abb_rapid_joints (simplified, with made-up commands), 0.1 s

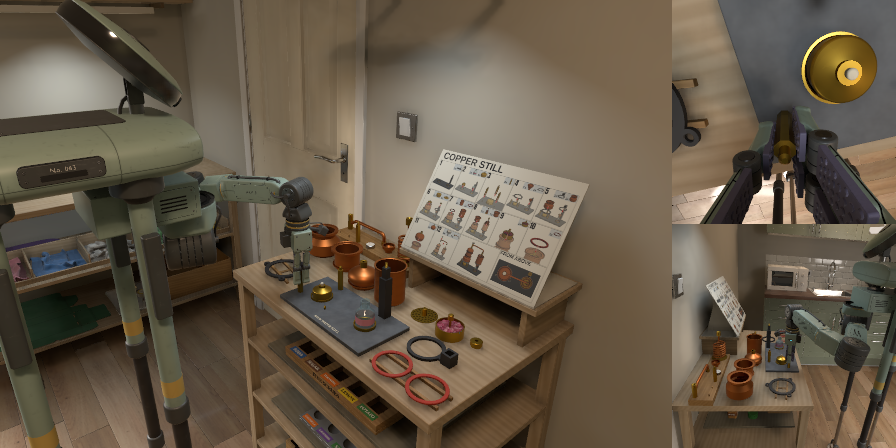R joints -73 91 79 141 -99 -97 125, 528 14 67, 1 0 -100, -25 -97 0, 13. Torso joints 617. Base. Camera -121 -1011 715, 56 74 -38, 80 -61 0
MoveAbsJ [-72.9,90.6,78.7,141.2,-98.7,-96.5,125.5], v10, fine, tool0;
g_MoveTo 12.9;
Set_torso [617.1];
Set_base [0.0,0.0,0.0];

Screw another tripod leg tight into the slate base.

MoveAbsJ [-72.6,88.0,78.6,141.4,-97.4,-98.5,151.7], v150, fine, tool0;
g_MoveTo 8.5;
Set_torso [620.8];
